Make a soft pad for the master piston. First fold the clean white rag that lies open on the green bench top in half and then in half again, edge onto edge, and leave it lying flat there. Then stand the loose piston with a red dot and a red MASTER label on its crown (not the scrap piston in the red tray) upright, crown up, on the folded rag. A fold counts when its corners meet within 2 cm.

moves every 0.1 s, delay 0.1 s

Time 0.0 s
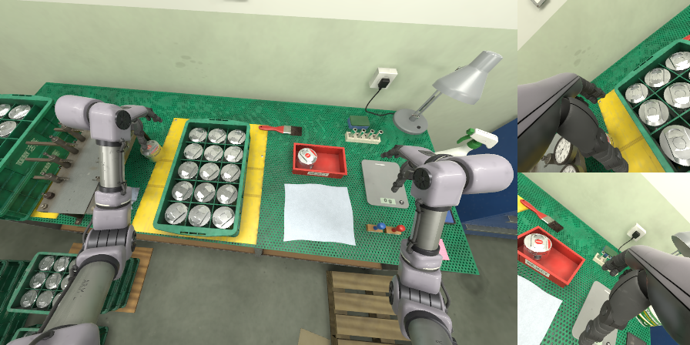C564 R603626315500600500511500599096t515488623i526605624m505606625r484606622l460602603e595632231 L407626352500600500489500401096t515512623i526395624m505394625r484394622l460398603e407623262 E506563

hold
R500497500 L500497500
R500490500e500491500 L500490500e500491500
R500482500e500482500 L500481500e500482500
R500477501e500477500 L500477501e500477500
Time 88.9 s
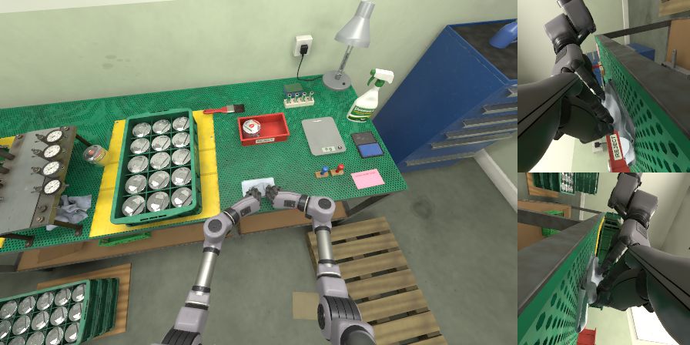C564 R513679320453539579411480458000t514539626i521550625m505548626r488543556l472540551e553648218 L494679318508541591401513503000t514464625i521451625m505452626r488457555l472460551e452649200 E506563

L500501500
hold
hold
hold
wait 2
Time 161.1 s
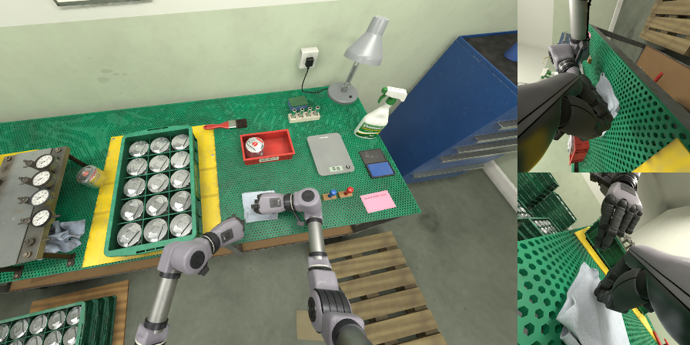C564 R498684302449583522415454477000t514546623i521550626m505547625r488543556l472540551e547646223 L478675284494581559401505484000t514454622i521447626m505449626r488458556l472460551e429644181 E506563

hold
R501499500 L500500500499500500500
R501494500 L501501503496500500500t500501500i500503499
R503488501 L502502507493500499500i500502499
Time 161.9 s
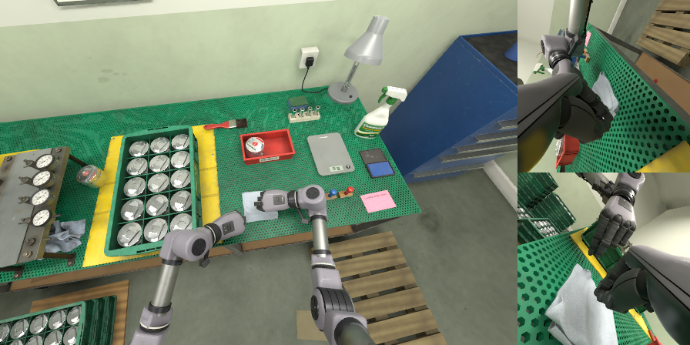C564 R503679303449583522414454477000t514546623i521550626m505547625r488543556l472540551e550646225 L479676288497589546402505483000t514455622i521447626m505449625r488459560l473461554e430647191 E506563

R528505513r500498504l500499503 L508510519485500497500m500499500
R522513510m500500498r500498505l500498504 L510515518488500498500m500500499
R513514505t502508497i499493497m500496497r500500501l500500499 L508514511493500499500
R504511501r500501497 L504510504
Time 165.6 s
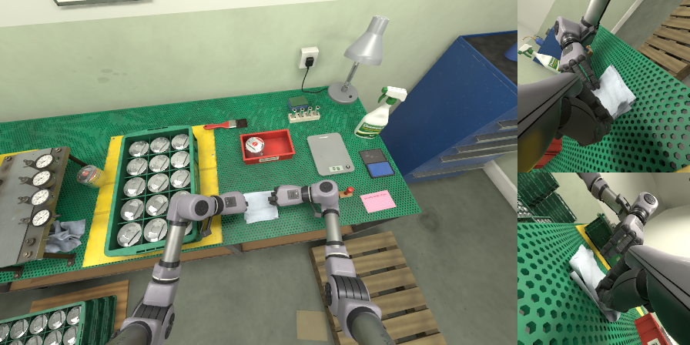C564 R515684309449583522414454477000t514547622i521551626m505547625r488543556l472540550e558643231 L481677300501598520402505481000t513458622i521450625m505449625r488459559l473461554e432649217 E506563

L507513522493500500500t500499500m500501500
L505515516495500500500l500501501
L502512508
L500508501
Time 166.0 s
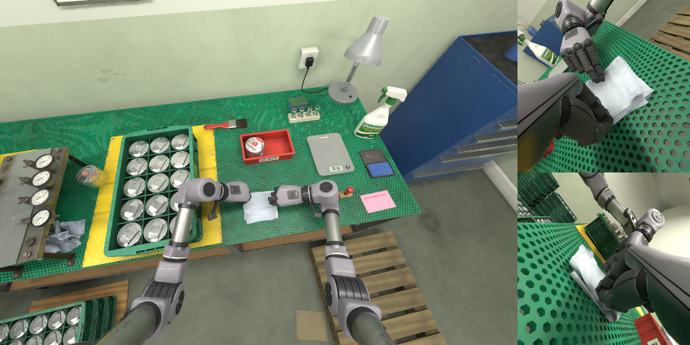C564 R515684309449583522414454477000t514547622i521551626m505547625r488543556l472540550e558643231 L484682308501600509402502481000t513459622i521450625m505449626r488459560l473461554e436648229 E506563

L500505499t502491497i500505498m500507497r500500501
L500502500t504477490i499513494m500514493r500499500
Lt506465481i498519490m500520488r500499499l500499499
L499501501t507465481i499518490r500499497l500499498
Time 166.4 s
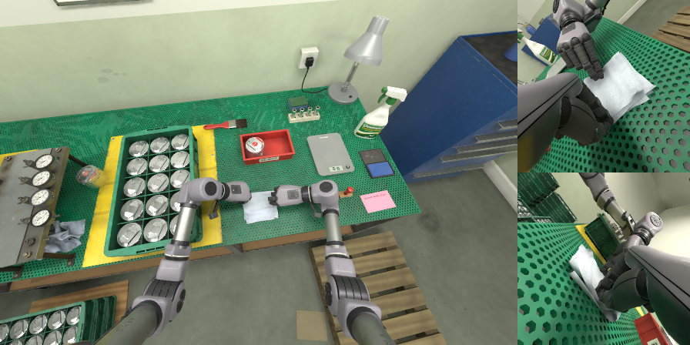C564 R515684309449583522415454477000t514547622i521551626m505547625r488543556l472540550e558643231 L484684309501600509402502481000t513458622i520452625m505451625r488459561l473462555e437648229 E506563

L499501503
L499501504i499519490r500499497l500499498
L499501504t507468482l500499498
L499501503
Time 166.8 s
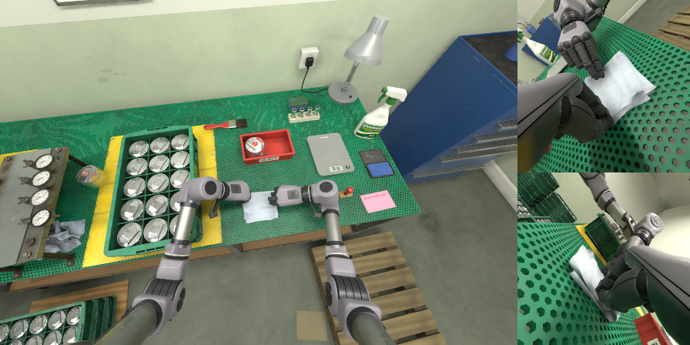C564 R515684309449583522415454477000t514547622i521551626m505547625r488543556l472540550e558643231 L484684310501600509402502481000t512454621i520452625m505451626r488458557l472461553e437648230 E506563

Lt508468482r500500499
Lt508468482i498520490m500520487
hold
hold
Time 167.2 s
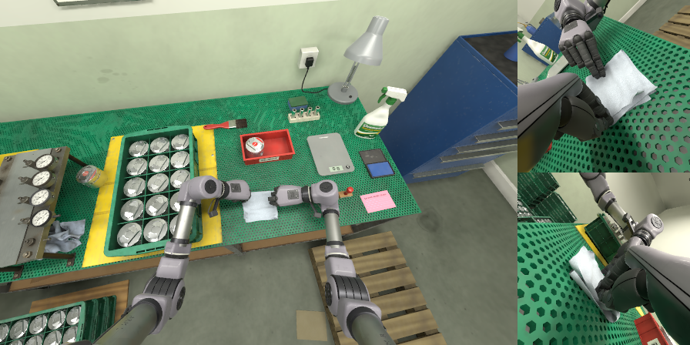C564 R515684309449583522415454477000t514547622i521551626m505547625r488543556l472540550e558643231 L484684311501600509402502481000t512453622i521452625m505450626r488457556l472460551e437647230 E506563

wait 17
L500500502
hold
L499501503
L499501503i498521489
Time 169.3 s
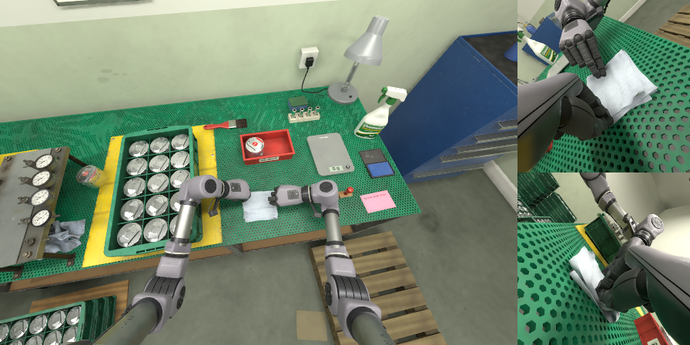C564 R515684309449583522415454477000t514547622i521551626m505547625r488543556l472540550e558643231 L484684311500600509402502481000t512453622i521452625m505450626r488457556l472460551e437647231 E506563

L499500502
L500499501
L501495499
L503491497499500500500
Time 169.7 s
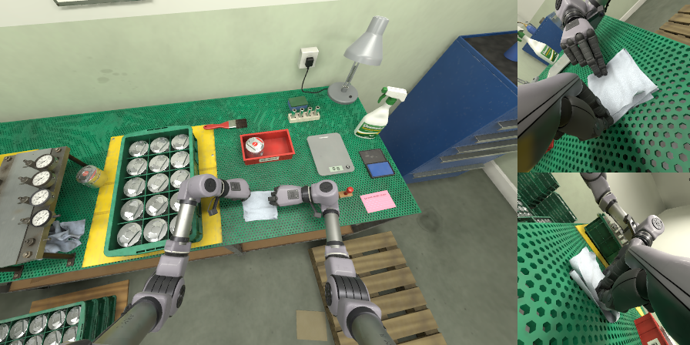C564 R515684309449583522415454477000t514547622i521551626m505547625r488543556l472540550e558643231 L483683312500600509402502481000t512453622i520452625m505450626r488457556l472460551e436647232 E506563

L509488490496500499500
L515488483493500499500
L518493476494500499500
L518500472
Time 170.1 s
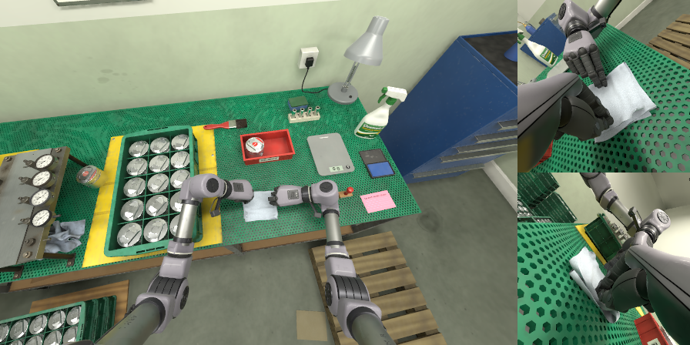C564 R515684309449583522415454477000t514547622i521551626m505547625r488543556l472540550e558643231 L488679307501600503402502481000t512453622i520452625m505450626r488457556l472460551e439647231 E506563

L513507473
L507510479t504497499i500501499m500503497l500500499
L501510489500500500500t504500500i500499500m500501498
L498508495t503500499l500500501
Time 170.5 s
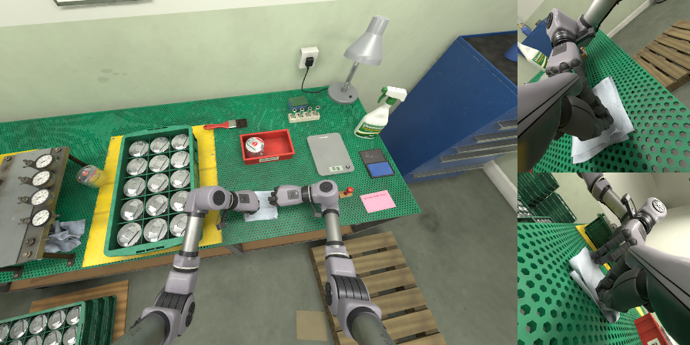C564 R515684309449583522415454477000t514547622i521551626m505547625r488543556l472540550e558643231 L492681297502600502402502481000t513454622i521449626m505449626r488457556l472460551e444649222 E506563

L495505497t503494497i499509497m500508497r500499499l500499499
L493502496t504481491i499515494m500514493r500500501l500500501
L491501496t506469483i498522490m500520489
L491501497t507467481i498522489m500520487
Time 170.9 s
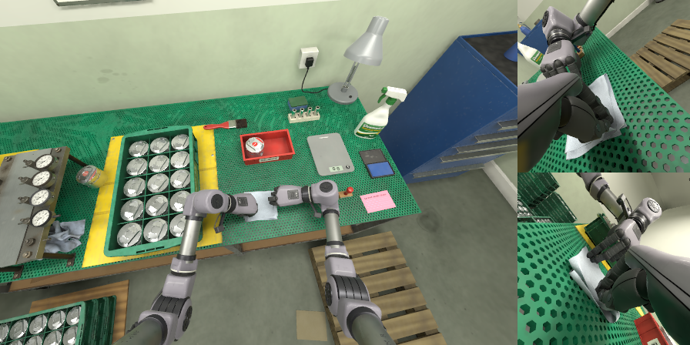C564 R515684309449583522415454477000t514547622i521551626m505547625r488543556l472540550e558643231 L490683295502600502402502481000t513455622i521450626m505451626r488457556l472460551e442650219 E506563

L491501497t507467482i498523489
L491501497r500500499l500500499
L492501496
L494502497
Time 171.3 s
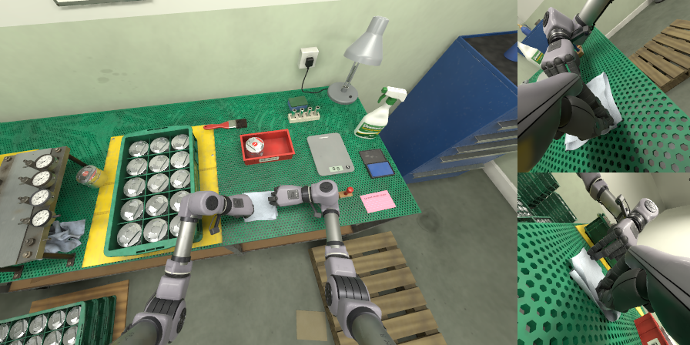C564 R515684309449583522415454477000t514547622i521551626m505547625r488543556l472540550e558643231 L487683294502600502402502481000t512453622i520452625m505450626r488457556l472460551e439650218 E506563

L495503498t508468481
L496503499
L497502499
hold
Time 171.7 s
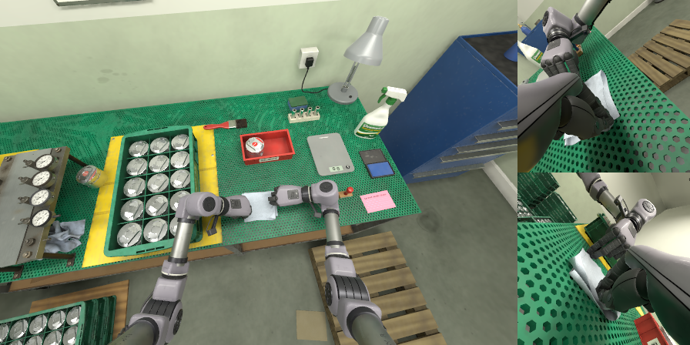C564 R515684309449583522415454477000t514547622i521551626m505547625r488543556l472540550e558643231 L485684294502600502402502481000t512452622i520452625m505450626r488457556l472460551e436650217 E506563

L499498499
L498494499
L496488498
L494484498
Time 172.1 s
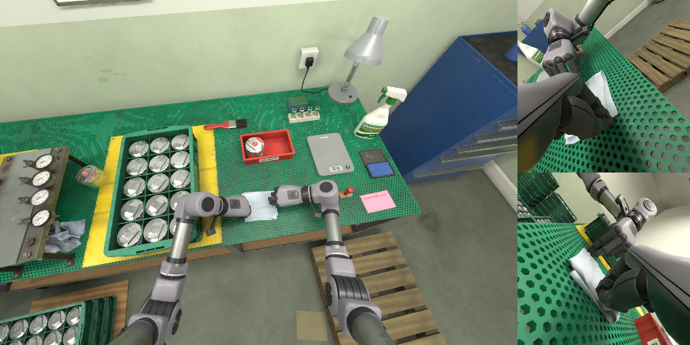C564 R515684309449583522415454477000t514547622i521551626m505547625r488543556l472540550e558643231 L484682293502600502402502481000t512452622i520452625m505450626r488457556l472460551e436650217 E506563

L490483498
L486484499
L485487501
L487490503t503505502i500499500m500500499
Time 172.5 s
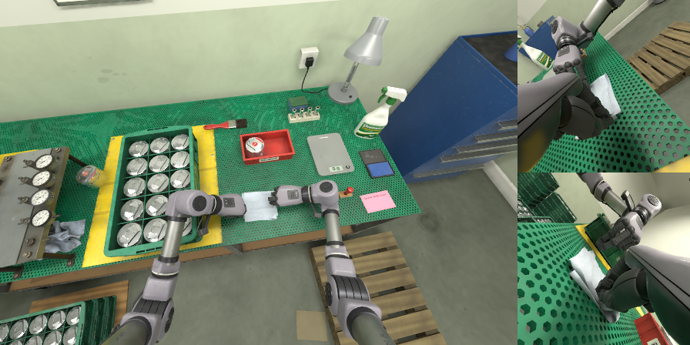C564 R515684309449583522415454477000t514547622i521551626m505547625r488543556l472540550e559643231 L479675293502600502402502481000t512452622i520452625m505450626r488457556l472460551e431649218 E506563

L491494503i500497500r500501504l500501504
L495497502t503498500i500503499m500503497r500502506l500502505
Lt504481492i499513495m500512493r500501503l500501503
L499500500t504481491i499513494m500512493r500499497l500499498
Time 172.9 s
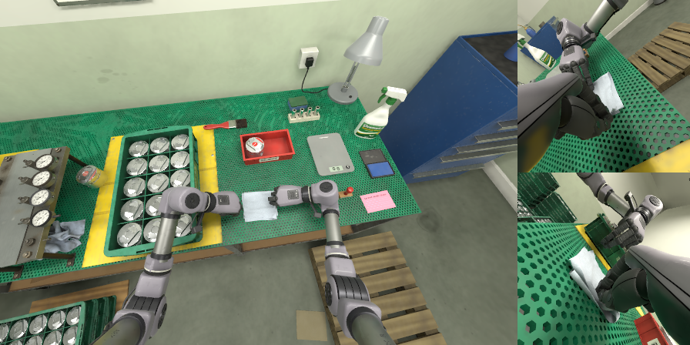C564 R515684309449583522415454477000t514547622i521551626m505547625r488543556l472540550e559643231 L476673294502600502402502481000t514454623i521447626m505448626r488459560l473461554e426648221 E506563

Lt502493497i499507497m500506497r500499497l500499498
Lt502500499i500503498m500503498r500499497l500499498
Lt501503500i500502499m500501499l500499498
Lr500500501l500501500
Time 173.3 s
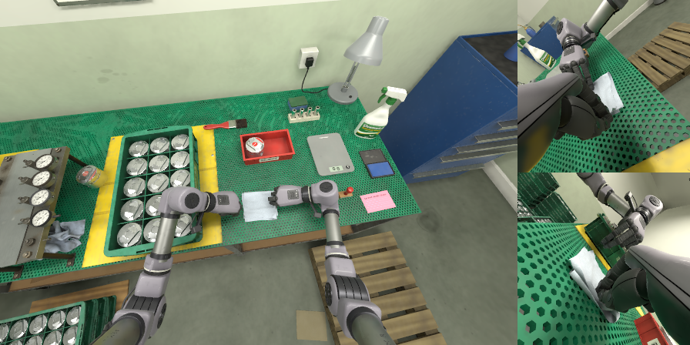C564 R515684309449583522415454477000t514547622i521551626m505547625r488543556l472540550e558643231 L476673294502600502402502481000t514454622i521447626m505449626r488458557l472460552e425648221 E506563

L501500500501500501500i500502500r500501503l500501502
L506501500504500502500
L512503501508500503500r500501502
L521507502511500503500l500500501
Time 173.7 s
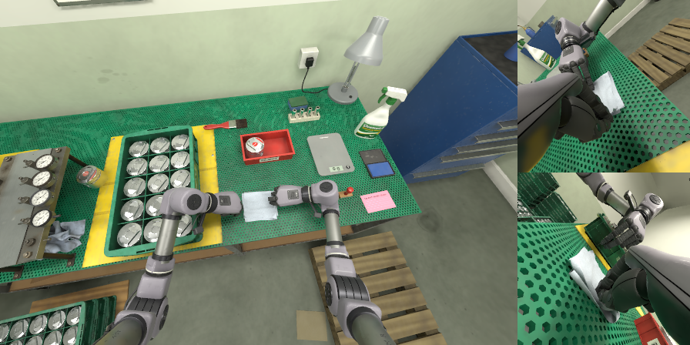C564 R515684309449583522415454477000t514547622i521551626m505547625r488543556l472540550e559643231 L477673294500600506402501481000t514455622i521447626m505448626r488459559l473461554e427648220 E506563

L526510504513500502500r500500501
L526511504513500502500
L522512502512500502500t500501499i500501499
L515514500509500501500m500501500
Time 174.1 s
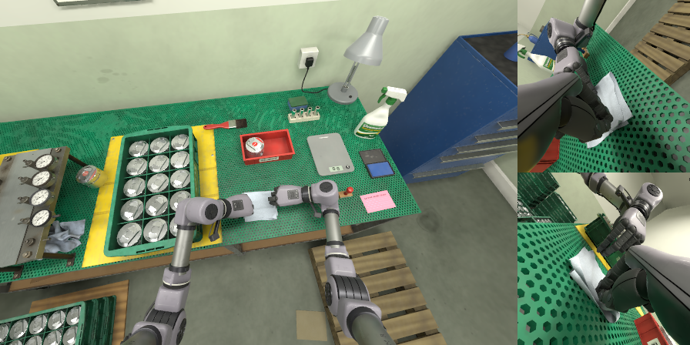C564 R515684309449583522415454477000t514547622i521551626m505547625r488543556l472540550e558643231 L487677296496597523402500481000t514455622i521447626m505448626r488459560l473461554e439650212 E506563

L507514499506500501500
L500511499i500501500
L496507499
L494504498t501492498i499509497m500507497r500500501l500500501
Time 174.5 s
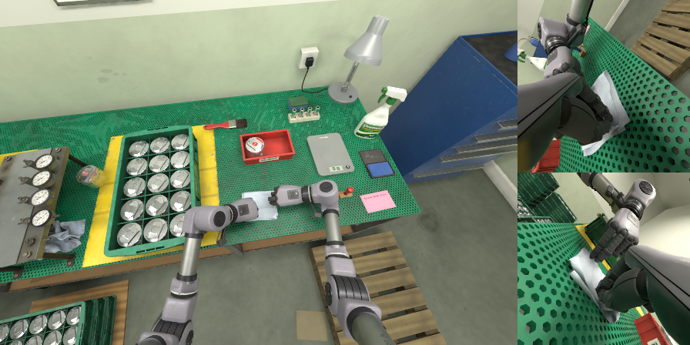C564 R515684309449583522415454477000t514547622i521551626m505547625r488543556l472540550e558643231 L490682296495595530402501481000t514456621i521447626m505449626r488459560l473461554e445650206 E506563

L492502497t503478491i499517494m500514493r500501500
L492501497t506467482i498523489m500520488r500500498l500500499
L492501497t506467482l500499498
L492501498i498523489r500499497
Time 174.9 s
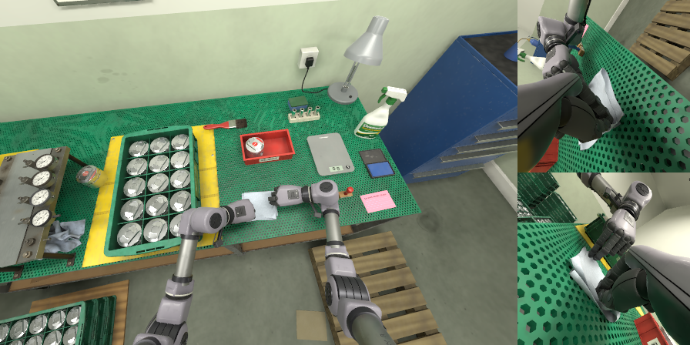C564 R515684309449583522415454477000t514547622i521551626m505547625r488543556l472540550e558643231 L487683295495595530402501481000t513453622i521449626m505451626r488459559l473461554e442650205 E506563

L493502498m500519488r500499498l500499498
L494503498r500499498l500499498
L496503498
L497503498500500500500t507468481i498523488m500519487r500499499
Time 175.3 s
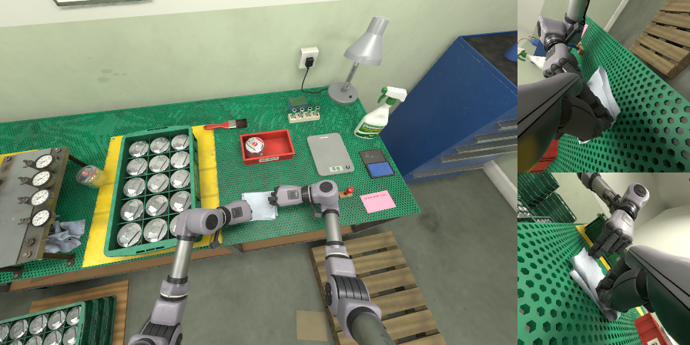C564 R515684309449583522415454477000t514547622i521551626m505547625r488543556l472540550e558643231 L484683295495595530402501481000t513453622i521450626m505451626r488458557l472460552e438650205 E506563

L497503498
hold
hold
L499503499
